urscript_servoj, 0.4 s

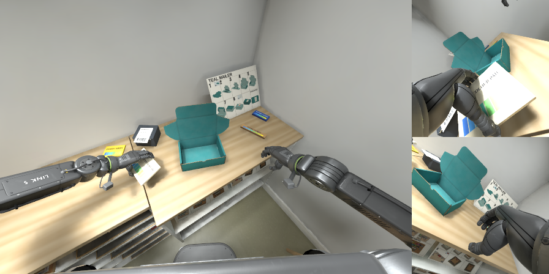R joints -26 66 8 139 36 -47 33, 409 -264 1041, 24 8 -97, 92 30 26, 39, tips 13 13 104, 18 66 106, 3 65 106, -11 66 102, -23 68 92. L joints 74 76 -109 108 -44 10 110, 462 262 966, 21 -21 -95, -62 73 -30, 81, tips 13 18 99, 18 -95 100, 4 -95 103, -10 -94 100, -24 -88 86. Torso joints 843. Base. Head -3 48. Camera 131 -4 1512, 67 -3 -74, -5 -100 0
servoj([-0.4508, 1.1605, 0.1310, 2.4321, 0.6207, -0.8201, 0.5817]) # right
rq_move(130) # right
set_thumb([0.013, 0.013, 0.104]) # right
set_index([0.018, 0.066, 0.106]) # right
set_middle([0.003, 0.065, 0.106]) # right
set_ring([-0.011, 0.066, 0.102]) # right
set_little([-0.023, 0.068, 0.092]) # right
servoj([1.2846, 1.3346, -1.9025, 1.8896, -0.7687, 0.1760, 1.9186]) # left
rq_move(0) # left
set_thumb([0.013, 0.018, 0.099]) # left
set_index([0.018, -0.095, 0.100]) # left
set_middle([0.004, -0.095, 0.103]) # left
set_ring([-0.010, -0.094, 0.100]) # left
set_little([-0.024, -0.088, 0.086]) # left
set_torso([0.843])
set_base([0.000, 0.000, 0.0000])
set_head([-0.0519, 0.8373])

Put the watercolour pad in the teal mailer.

servoj([-0.4517, 1.1605, 0.1324, 2.4329, 0.6211, -0.8203, 0.5818]) # right
rq_move(129) # right
set_little([-0.023, 0.068, 0.091]) # right
servoj([1.6691, 1.2003, -2.3811, 2.0874, -0.6492, -0.2937, 2.0260]) # left
set_thumb([0.010, 0.009, 0.101]) # left
set_index([0.018, -0.086, 0.103]) # left
set_middle([0.003, -0.088, 0.105]) # left
set_ring([-0.009, -0.088, 0.102]) # left
set_base([0.000, 0.000, -0.0003])
set_head([-0.0547, 0.8372])
